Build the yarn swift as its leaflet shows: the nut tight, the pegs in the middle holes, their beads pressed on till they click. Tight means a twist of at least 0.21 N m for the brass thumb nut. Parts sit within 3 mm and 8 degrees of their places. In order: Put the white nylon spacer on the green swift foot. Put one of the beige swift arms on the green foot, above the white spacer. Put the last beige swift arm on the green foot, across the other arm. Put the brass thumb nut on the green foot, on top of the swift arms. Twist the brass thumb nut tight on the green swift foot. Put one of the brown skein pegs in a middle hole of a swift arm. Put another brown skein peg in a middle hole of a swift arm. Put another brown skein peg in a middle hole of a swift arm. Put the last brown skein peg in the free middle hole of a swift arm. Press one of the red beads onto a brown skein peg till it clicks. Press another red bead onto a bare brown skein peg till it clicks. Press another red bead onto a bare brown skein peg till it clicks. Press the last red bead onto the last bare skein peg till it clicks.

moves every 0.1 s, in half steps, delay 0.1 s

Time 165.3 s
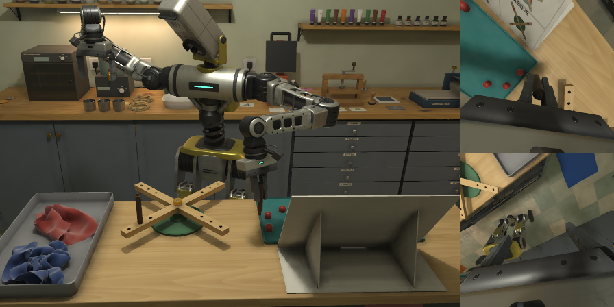C524 R383590619500600500403500525110e363567679 L524654518514597479416500446015e577603569

L396500492
L403500493
L418500495
L432498495
L455498496
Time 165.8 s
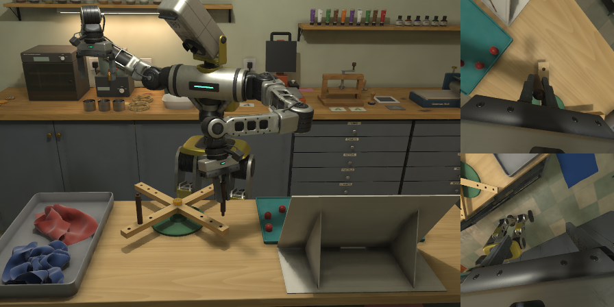C524 R383590619500600500403500525110e363567679 L497654517514597480416500446015e555603559

L470500498
hold
L494500500
L500500500
hold
hold
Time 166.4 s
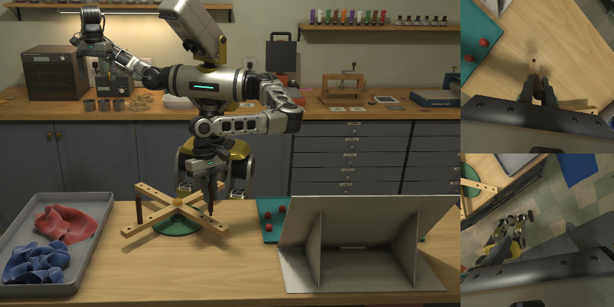C524 R383590619500600500403500525110e363567679 L490654516513597479416500446015e548603558

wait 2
L500502500
L500508500
L501512501
L501512501
L501510501
L500512500
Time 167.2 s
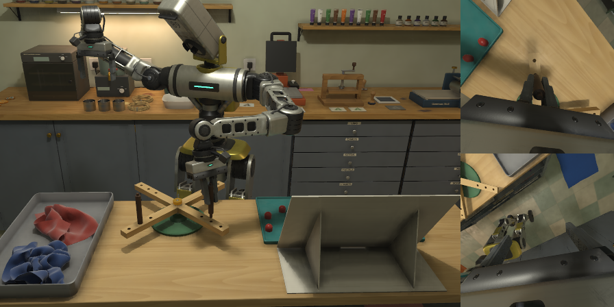C524 R383590619500600500403500525110e363567679 L490656516513597479416500446015e548604558

L500512500
L500512500
L500510500
L500512500
L500512500
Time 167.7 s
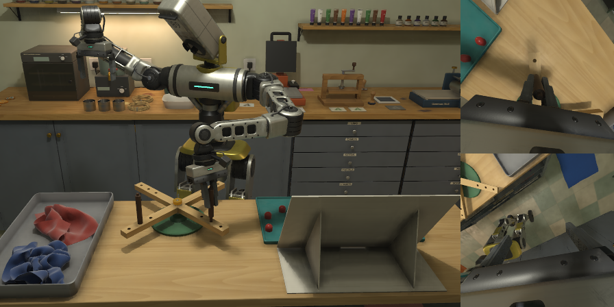C524 R383590619500600500403500525110e363567679 L490659516513597479416500446015e548606558

L500512500
L500512500
L500512500
L500510500
L500510500
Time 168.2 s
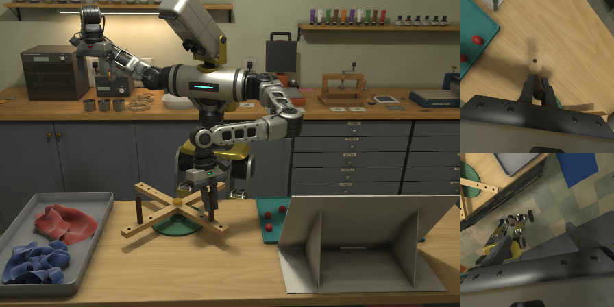C524 R383590619500600500403500525110e363567679 L490662516513597479416500446015e548607558

hold
hold
hold
L500502500500500500514
L500502500500500500513
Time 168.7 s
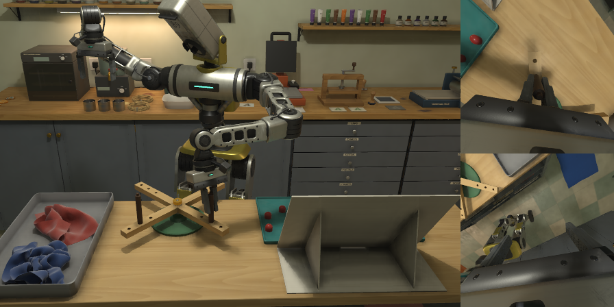C524 R383590619500600500403500525110e363567679 L490663516513597479416500446017e548608558

hold
hold
L500484500
L500458500
L500432500
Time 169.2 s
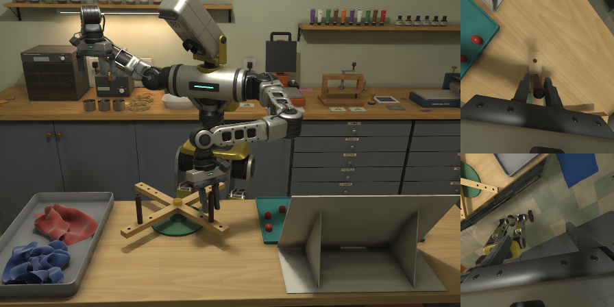C524 R383590618500600500403500525110e363567679 L490661516513597479416500446028e548607558

L500416500
L510418502
L527432502
L555456503500496500505
L588482505500494500500
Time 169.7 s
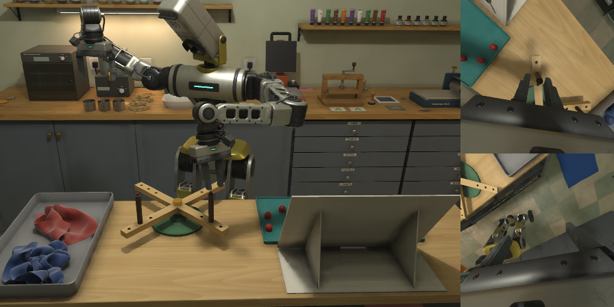C524 R383590619500600500403500525110e363567679 L494642517513597479416500446028e551598558

L607498506500494500500
L612504507501494499500
L610502508501494499500
L610502508500494500500
L612502507500494500500
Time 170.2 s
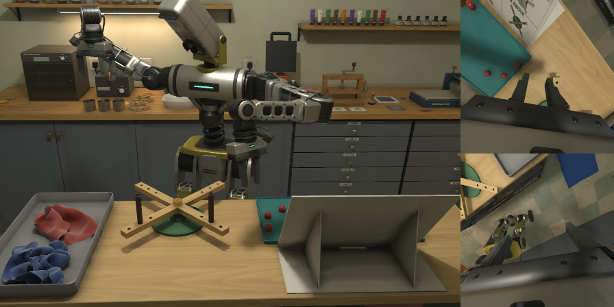C524 R383590618500600500403500525110e363567679 L522641518515597480419500441033e572598566

L612504507501494499500
L612502507501494499500
L612502507500494500500
L612502507500494500500
L610504508500494500500
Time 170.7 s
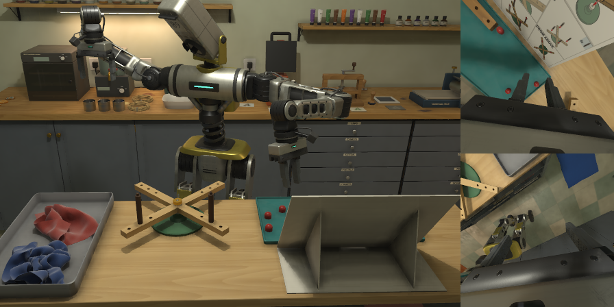C524 R383590619500600500403500525110e363567679 L552642520515597481422500437033e591599581

L610506508500494500500
L612506507500494500500
L612506507500494500500
L612508507501494499500
L612510507500494497500
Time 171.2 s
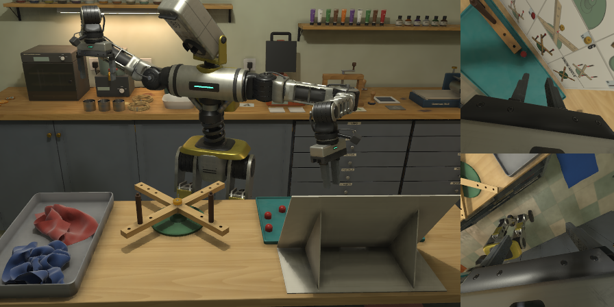C524 R383590619500600500403500525110e363567679 L582643522516597482426500433033e601598597

L610512508499494499500
L610516508500494500500
L610520508500494500500
L606522507500494500500
L600526507499494499500
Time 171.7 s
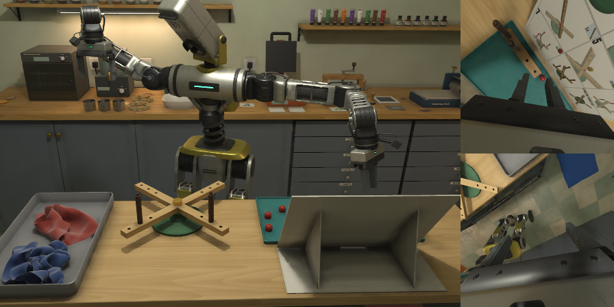C524 R383590619500600500403500525110e363567679 L611648524517597483430500429033e605598605

L589526507499494499500
L575522506
L555516503500498500500
L537512501
L520508501499498499500
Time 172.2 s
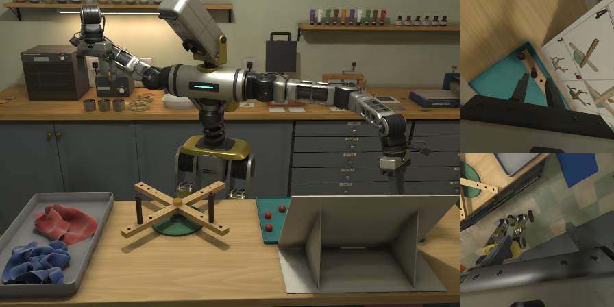C524 R383590619500600500403500525110e363567679 L631653526518597483432500427033e605599605

hold
hold
hold
hold
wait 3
L499522499
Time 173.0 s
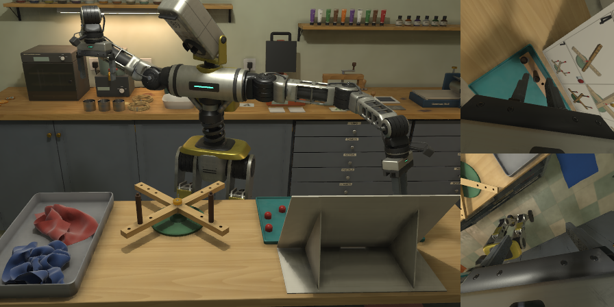C524 R383590619500600500403500525110e363567679 L633654526518597483433500426033e605599605

L499542499
L500552500
L500550500
L499550501
L499548501
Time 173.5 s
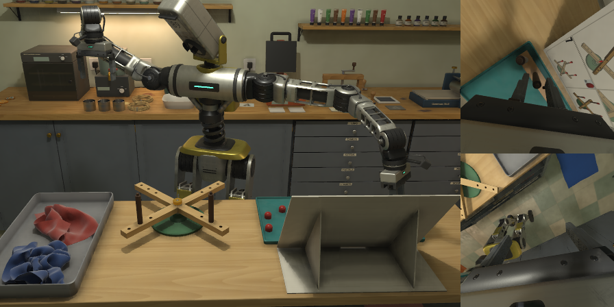C524 R383590619500600500403500525110e363567679 L632665526518597483433500426033e605600604

L500542500
L500532500
L500518500
hold
hold
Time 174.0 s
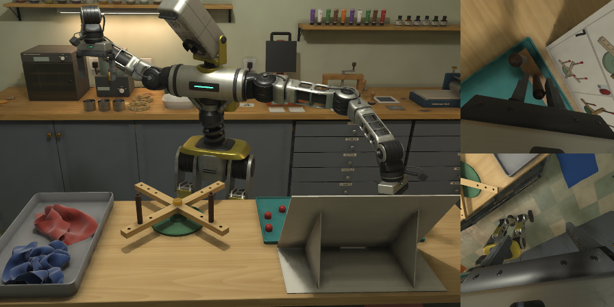C524 R383590619500600500403500525110e363567679 L632673526518597483433500426033e604602602

L500500500501500499467
hold
hold
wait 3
L500472500
L496446501
